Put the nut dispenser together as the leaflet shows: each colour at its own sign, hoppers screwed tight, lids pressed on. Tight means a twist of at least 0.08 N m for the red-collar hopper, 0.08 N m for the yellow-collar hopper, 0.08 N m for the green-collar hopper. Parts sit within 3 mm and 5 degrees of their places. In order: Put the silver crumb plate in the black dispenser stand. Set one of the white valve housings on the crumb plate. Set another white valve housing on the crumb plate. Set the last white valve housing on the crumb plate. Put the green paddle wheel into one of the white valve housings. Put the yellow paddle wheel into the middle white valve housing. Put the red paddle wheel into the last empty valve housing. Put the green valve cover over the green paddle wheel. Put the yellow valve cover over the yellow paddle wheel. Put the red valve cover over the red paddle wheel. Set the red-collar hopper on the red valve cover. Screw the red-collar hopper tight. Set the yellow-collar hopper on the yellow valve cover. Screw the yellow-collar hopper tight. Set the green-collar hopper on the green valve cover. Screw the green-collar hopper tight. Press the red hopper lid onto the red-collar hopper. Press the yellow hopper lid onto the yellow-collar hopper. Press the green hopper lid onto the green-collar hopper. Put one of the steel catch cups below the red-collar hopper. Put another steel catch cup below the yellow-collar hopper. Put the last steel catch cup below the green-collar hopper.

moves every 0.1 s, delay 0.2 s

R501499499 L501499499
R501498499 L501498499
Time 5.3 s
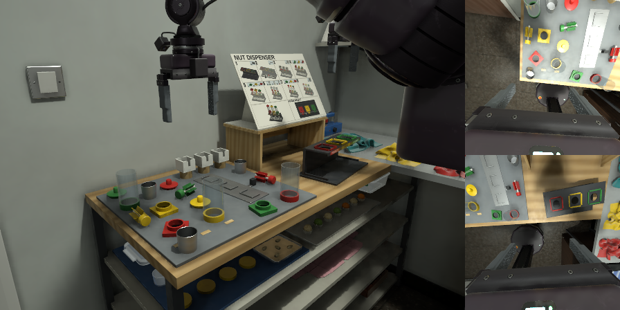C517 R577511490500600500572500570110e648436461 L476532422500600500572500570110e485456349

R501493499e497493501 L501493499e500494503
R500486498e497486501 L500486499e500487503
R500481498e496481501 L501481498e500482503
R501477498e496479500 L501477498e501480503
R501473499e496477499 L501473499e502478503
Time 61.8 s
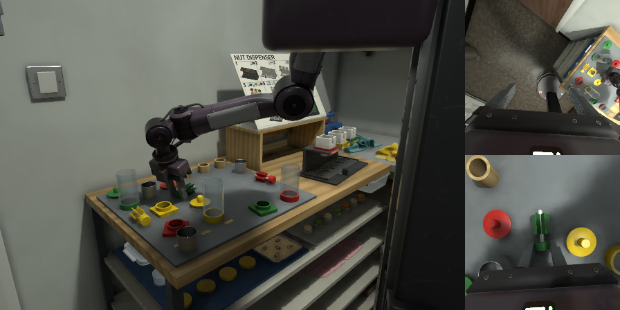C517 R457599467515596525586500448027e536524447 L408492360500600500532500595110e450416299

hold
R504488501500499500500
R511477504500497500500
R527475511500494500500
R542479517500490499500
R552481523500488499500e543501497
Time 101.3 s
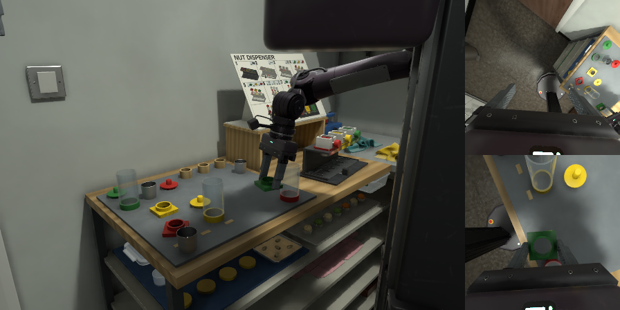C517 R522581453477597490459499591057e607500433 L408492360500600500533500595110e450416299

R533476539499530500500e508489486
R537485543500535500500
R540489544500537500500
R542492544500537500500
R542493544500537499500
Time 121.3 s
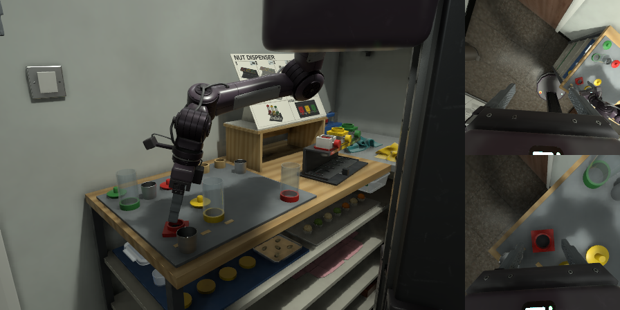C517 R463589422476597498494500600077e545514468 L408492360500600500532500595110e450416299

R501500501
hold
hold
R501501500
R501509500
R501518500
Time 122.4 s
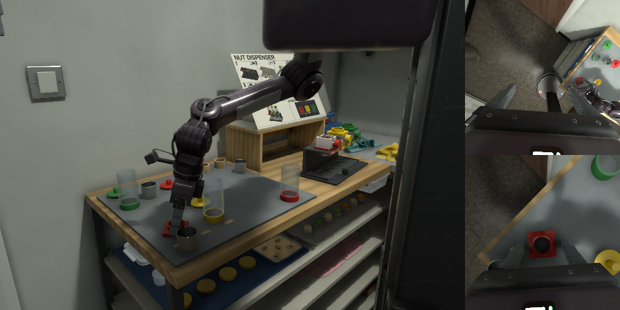C517 R462598422476597498494500600077e544515468 L408492360500600500532500595110e450416299

hold
hold
R501499499500500500471
hold
hold
R501500500
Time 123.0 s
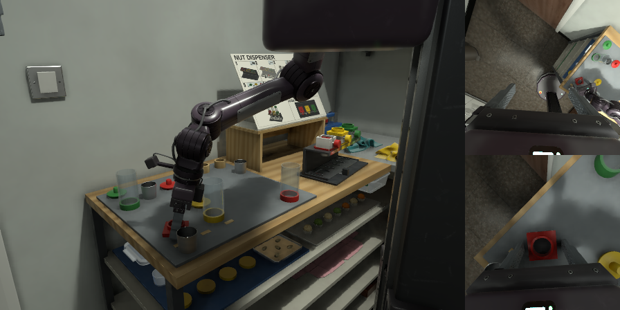C517 R462600422476597498494500600077e544515468 L408492360500600500532500595110e450416299

hold
hold
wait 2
R502487501500499500500
R503473502500498500500
R508461505500496500500e504494508
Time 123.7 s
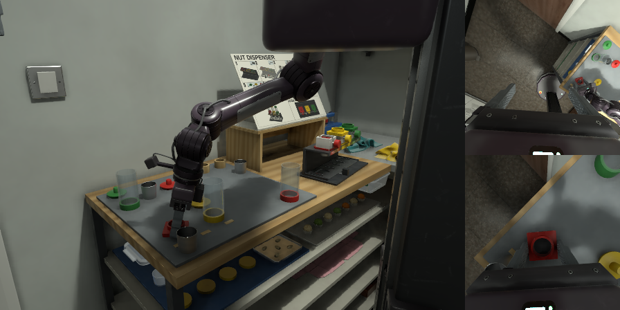C517 R462600422476597498494500600057e544515468 L408492360500600500532500595110e450416299

R514452509500493500500
R517448513500491500500
R520451517501488500500e502481522
R529466525501483499500e512466534
R539481533500478499500e530455537
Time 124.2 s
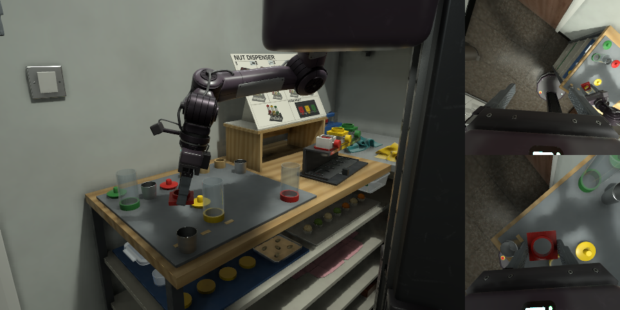C517 R467578426475597496484500599057e548511473 L408492360500600500532500595110e450416299

R547490537499474499500e544443536
R552492539499472500500
R551493539500471500500
R549494537500470500500
R548494536500471500500
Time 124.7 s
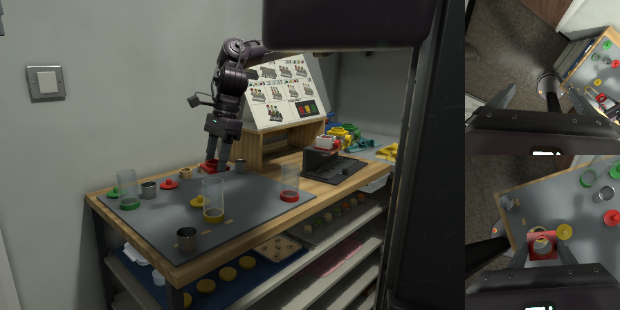C517 R488567444480597486445500583057e565482492 L408492360500600500533500595110e450416299

R548493536500471500500
R549493538500471500500
R550493540500471500500
R550493540500471500500
R551493538500471500500
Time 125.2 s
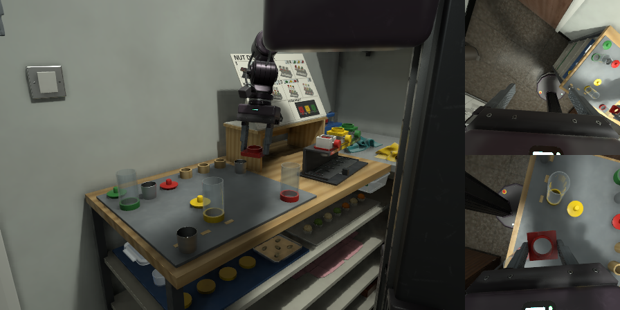C517 R515564465490597478409500541057e568438496 L408492360500600500532500595110e450416299

R550493537500472500500
R549494536500472500500
R549494537500471500500
R548494539501471500500
R548495541501471500500
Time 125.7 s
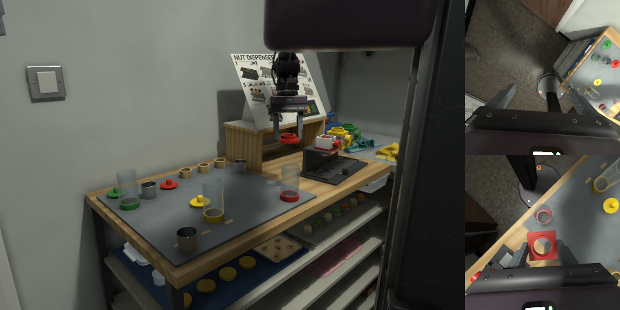C517 R542560488503597475401500487057e562421491 L408492360500600500532500595110e450416299

R548496539500471500500
R545499533500474500500
R539502527501478500500
R528505519501485500500
R518507512501490500500
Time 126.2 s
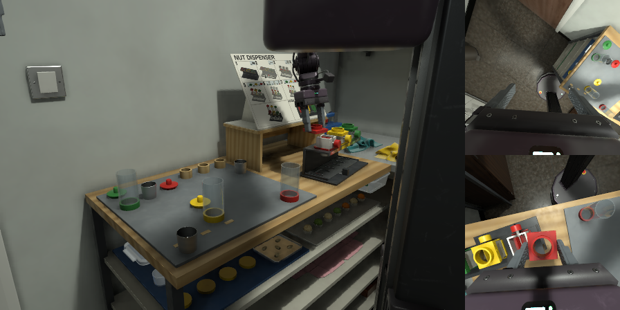C517 R567559510515597480421500438057e557420492 L408492360500600500532500595110e450416299

R511506506500494499500
R506504503500497499500
R503501501501498500500
hold
hold
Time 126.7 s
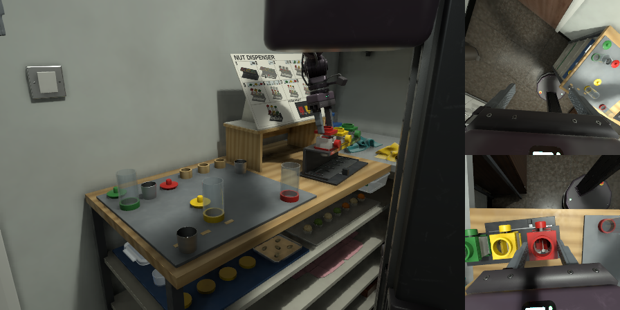C517 R576562517519597483434500425057e557425494 L408492360500600500532500595110e450416299

hold
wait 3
R500499498
hold
hold
hold
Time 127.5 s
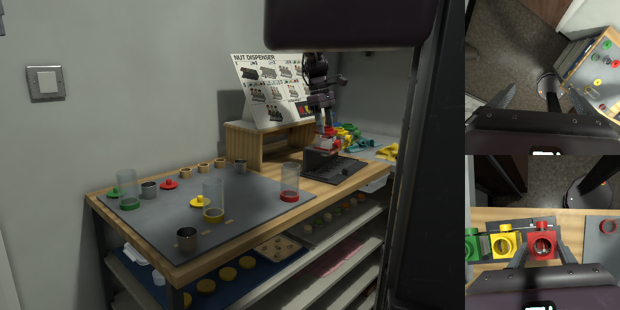C517 R576562517519597484435501424057e557425494 L408492360500600500532500595110e450416299

R501504498
R501508497
R501508497
R501506499
R502505498
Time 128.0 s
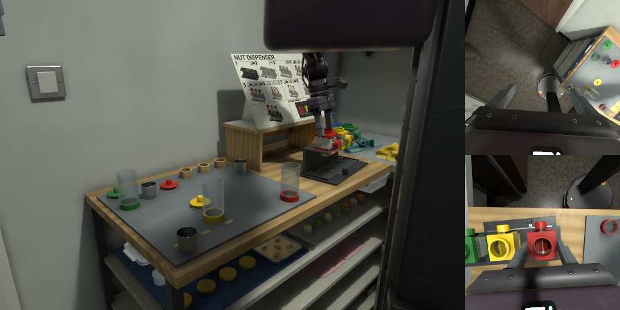C517 R576565517519597484434501424057e557427494 L408492360500600500532500595110e450416299

R501506497
hold
R501502500
hold
R500501499500500500500
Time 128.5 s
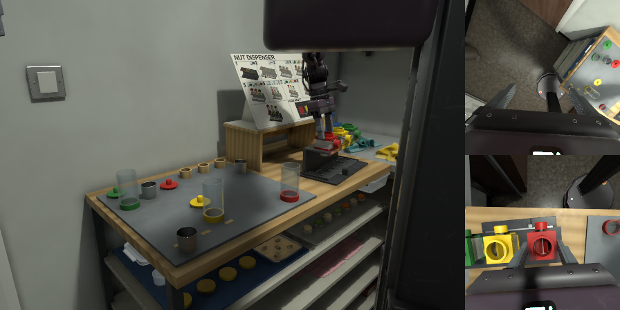C517 R577567516519597484435500424057e558429495 L408492360500600500532500595110e450416299

hold
hold
R501499499
hold
hold
hold
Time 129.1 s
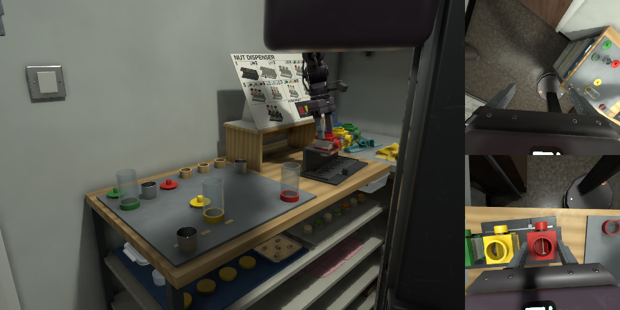C517 R577567516519597484435500424057e558429495 L408492360500600500532500595110e450416299

R500499499500500500516
hold
hold
hold
hold
R501499498
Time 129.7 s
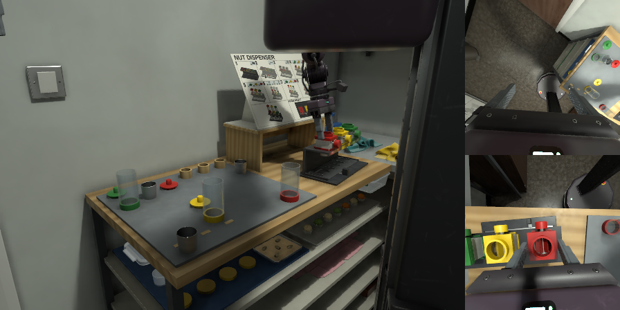C517 R577567517519597484435500424068e558429495 L408492360500600500532500595110e450416299

hold
R499489497501498500500
R496477493501495501500
R488476482502486502500
R477483469502475504503
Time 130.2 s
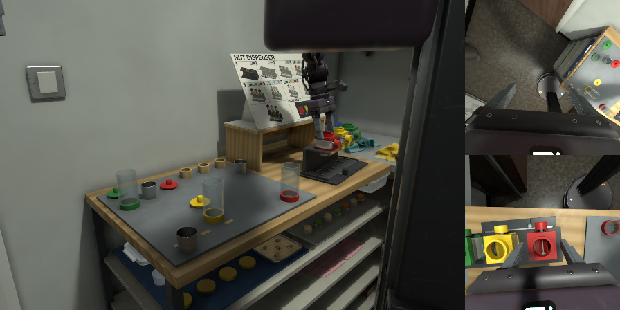C517 R576565516519597484435500424073e557427495 L408492361500600500532500595110e450416299

R470493460502467505500
R466502455502463506500
R465508454501461506500
R464511455500461507500
R464512455499461507500
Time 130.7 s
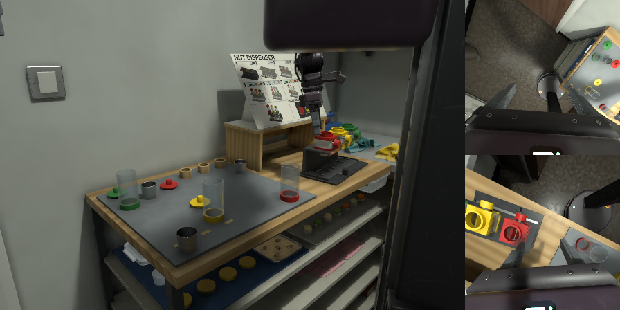C517 R563559499516599497479500402073e549415489 L408492360500600500532500595110e450416299

R464511455498461507500e494517508
R468512458498465506500e496520510
R473512464498470505500
R481511474498478503500
R489509484498487502500
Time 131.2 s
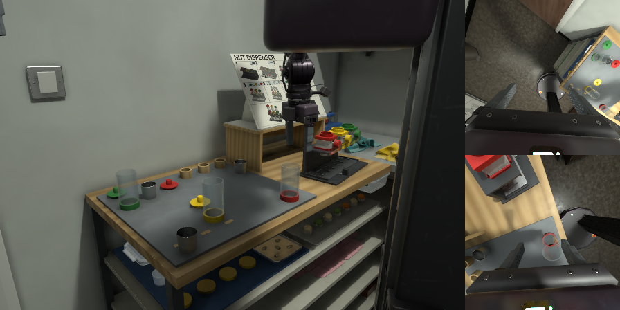C517 R544565475504600502550500413076e546422493 L408492360500600500533500595110e450416299

R495505492499494502500
R499501497500498501500
hold
hold
R502512499
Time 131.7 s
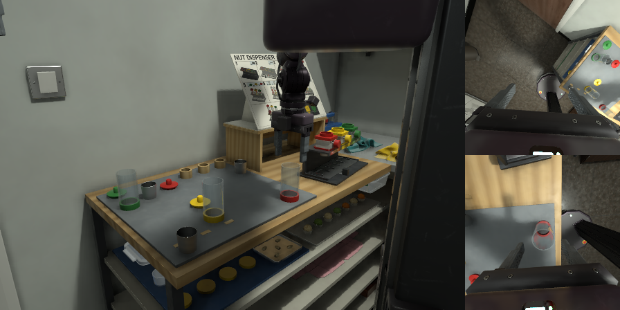C517 R538570467500600500569501428076e548430496 L408492360500600500532500595110e450416299

R503525499
R503530499
R502529500
R502521499e532531499
R501513498500500500500
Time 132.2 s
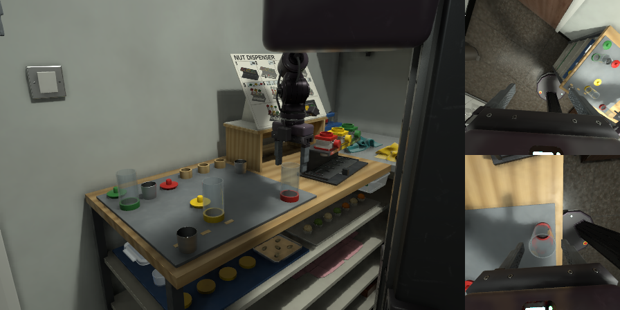C517 R538579467500600500569500428076e554441499 L408492360500600500532500595110e450416299

R499506498
hold
hold
R501499499500500500471
hold
